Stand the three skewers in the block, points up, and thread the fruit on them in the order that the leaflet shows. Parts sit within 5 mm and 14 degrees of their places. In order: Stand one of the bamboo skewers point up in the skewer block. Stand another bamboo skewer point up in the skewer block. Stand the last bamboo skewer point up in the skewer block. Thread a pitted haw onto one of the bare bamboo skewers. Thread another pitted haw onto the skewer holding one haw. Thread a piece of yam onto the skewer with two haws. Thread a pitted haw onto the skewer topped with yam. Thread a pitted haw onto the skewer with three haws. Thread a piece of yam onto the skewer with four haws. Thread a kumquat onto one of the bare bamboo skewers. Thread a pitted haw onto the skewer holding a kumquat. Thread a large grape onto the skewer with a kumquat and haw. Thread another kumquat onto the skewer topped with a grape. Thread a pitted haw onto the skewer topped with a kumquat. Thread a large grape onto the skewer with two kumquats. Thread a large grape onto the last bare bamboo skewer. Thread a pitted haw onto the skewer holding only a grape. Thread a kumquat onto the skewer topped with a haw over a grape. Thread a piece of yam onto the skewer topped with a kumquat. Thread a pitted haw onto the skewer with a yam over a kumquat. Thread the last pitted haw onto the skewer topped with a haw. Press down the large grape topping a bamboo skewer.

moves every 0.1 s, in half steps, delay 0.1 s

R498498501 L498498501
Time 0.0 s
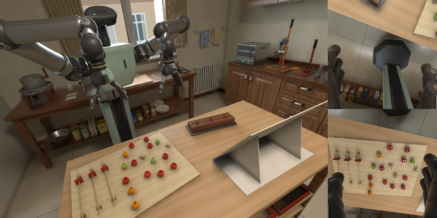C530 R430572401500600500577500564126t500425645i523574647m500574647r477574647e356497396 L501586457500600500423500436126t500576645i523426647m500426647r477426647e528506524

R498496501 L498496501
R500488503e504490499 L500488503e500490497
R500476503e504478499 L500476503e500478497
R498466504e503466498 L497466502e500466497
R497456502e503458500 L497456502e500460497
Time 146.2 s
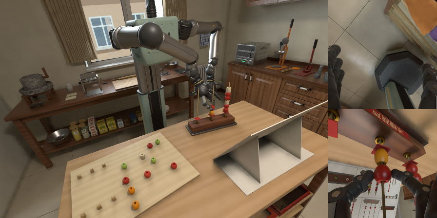C530 R558615440544584468558501581027t500477645i523594637m500522647r477588640e484512417 L595656552510599487454493411126t500576645i523426647m500426647r477426647e605521601

Rt500499500
Rt500499500m500501500
Rt500497500m500503500
Rt500493500i500503498m500507500r500505497
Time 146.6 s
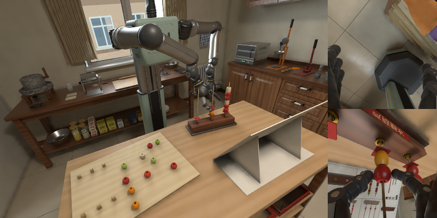C530 R558615440544584468558501581030t500475645i523594637m500523647r477588640e483513417 L595656552510599487454493411126t500576645i523426647m500426647r477426647e605521601

R495498504i500506495m500506500r500510493e504498502
R490498510i500505496r500512492e508496504
R484498522i500507494r500509493e512500506
R473502543r500506495e516508511
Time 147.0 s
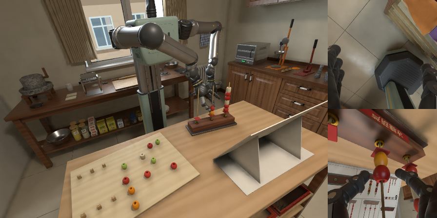C530 R557615442544584468558501581042t500470645i523598634m500529647r477599633e484512417 L594657552510599487454493411126t500576645i523426647m500426647r477426647e605521602

R462508559t500502500i500505495m500497500r500504496e525512516
R451518547499498498500t500504499i500503497m500495499r500501499e514514512
R436528528500494500500t500502500i500503497m500498500r500502499
R420532500500488500500i500502498
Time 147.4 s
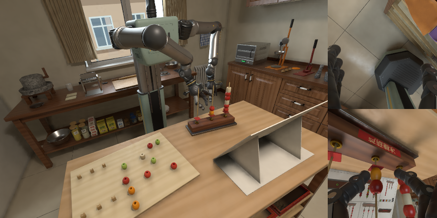C530 R547619452545584469556501583037t500472645i523599633m500526646r477602630e486515418 L595657552510599487454493411126t500576645i523426647m500426647r477426647e605521602

R407532477500482500500
R401530462500478500500e378512435
R403526458502476499500e332528434
R402524457502476499500i500503498e298542445
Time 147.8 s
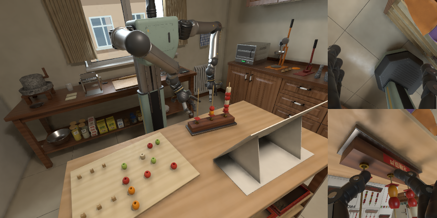C530 R525626444549584477541500591037t500471645i523598633m500527647r477603629e460519405 L595657552510599487454493411126t500576645i523426647m500426647r477426647e605521601

R403522455500476500500e288548472
R405518454500476500500i500504496e287544501
R405518451500476497500i500503497e295536528
R404516450500476497500e311524548
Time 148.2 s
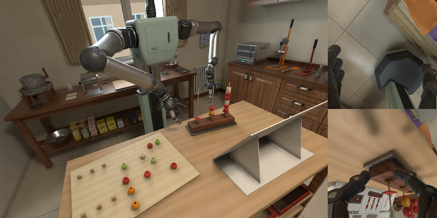C530 R507630435552584485527500596037t500471645i523601631m500527647r477603629e416528404 L594656552510599487454493411126t500576645i523426647m500426647r477426647e605521601

R404514447499476498500e338512561
R405512444499476498500i500501499e366498564
R408510442500476500500e393490561
R414502440500478500500
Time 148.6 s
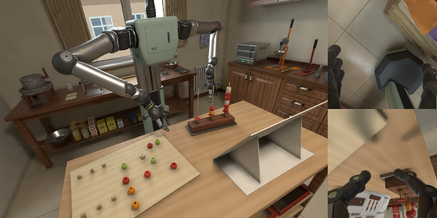C530 R487633423554584494510500600037t500471645i523602629m500527647r477603629e385529417 L594656552510599487454493411126t500576645i523426647m500426647r477426647e605521601

R416496436500482500500
R430488435500488500500
R448482439500492500500
R468480451
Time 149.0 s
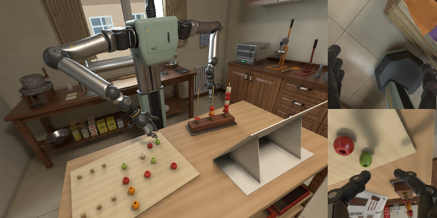C530 R472631409555584500499500600037t500471645i523603629m500527647r477603629e375524425 L594656552510599487454493411126t500576645i523426647m500426647r477426647e605521601

R484486472
R495492486
hold
hold
